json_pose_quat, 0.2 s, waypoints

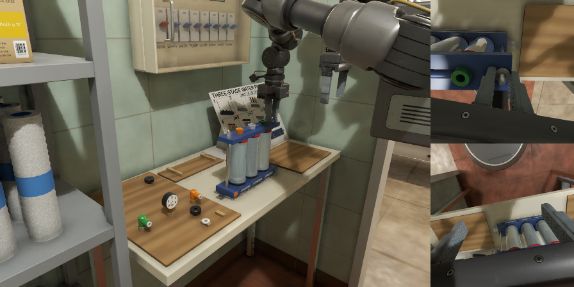R 281 -2 314, 0 0 -100, 0 100 0, 110. L 504 -59 199, 0 0 -100, -24 -97 0, 20. Base. Camera -16 883 481, 60 -73 -34, -77 -64 1
{"right": {"position": [0.281, -0.002, 0.314], "rotation": [0.000, 0.001, 1.000, 0.001], "gripper": 0.110}, "left": {"position": [0.504, -0.059, 0.199], "rotation": [0.000, 0.993, -0.120, 0.002], "gripper": 0.020}, "base": [0.000, 0.000, 0.000]}

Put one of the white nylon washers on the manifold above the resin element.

{"left": {"position": [0.504, -0.059, 0.197], "rotation": [-0.001, 0.993, -0.120, 0.000], "gripper": 0.012}}
